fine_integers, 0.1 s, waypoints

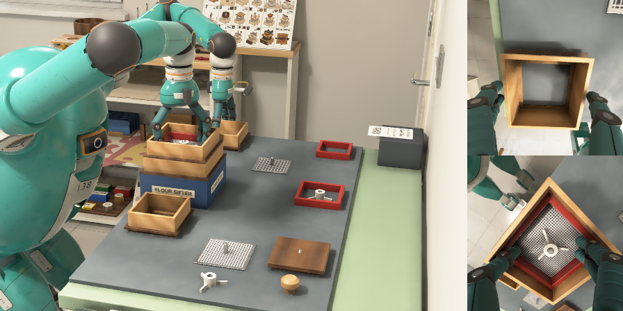R 367 -1 139, 0 0 -100, 72 70 0, 87, tips 0 -48 146, 12 56 148, -12 55 148. L 372 341 49, 0 0 -100, -1 -100 0, 126, tips 0 75 146, 12 -74 147, -12 -74 146. Base. Camera 832 -1354 688, -23 90 -38, 97 25 1
36729,-71,13855,12169,28908,-36,8678,0,-4833,14590,1151,5561,14769,-1152,5548,14767,37196,34119,4929,-31394,109,-59,12610,0,7545,14563,1152,-7386,14651,-1152,-7379,14639,0,0,0

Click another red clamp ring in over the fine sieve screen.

36731,38,14053,12164,28897,-20,12610,0,-6881,14184,1152,7561,14269,-1152,7606,14268,37247,34125,4970,-31444,-23,36,12610,0,7533,14569,1152,-7363,14632,-1151,-7361,14620,-11,-1,7
